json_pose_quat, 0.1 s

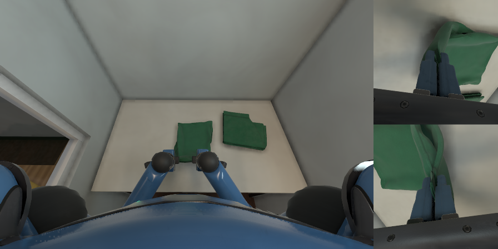R 335 -65 180, 36 6 -93, -93 3 -36, 7. L 333 75 177, 36 -6 -93, 93 2 36, 7. Base. Head 0 57. Camera 100 0 879, 54 0 -84, 0 -100 0
{"right": {"position": [0.335, -0.065, 0.180], "rotation": [0.152, -0.688, 0.702, -0.107], "gripper": 0.007}, "left": {"position": [0.333, 0.075, 0.177], "rotation": [0.152, 0.691, 0.699, 0.104], "gripper": 0.007}, "base": [0.000, 0.000, 0.000], "head": [-0.001, 0.999]}

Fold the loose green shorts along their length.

{"right": {"position": [0.361, -0.065, 0.198], "rotation": [0.161, -0.687, 0.699, -0.116], "gripper": 0.004}, "left": {"position": [0.359, 0.075, 0.196], "rotation": [0.158, 0.690, 0.697, 0.116], "gripper": 0.005}, "head": [-0.002, 0.999]}
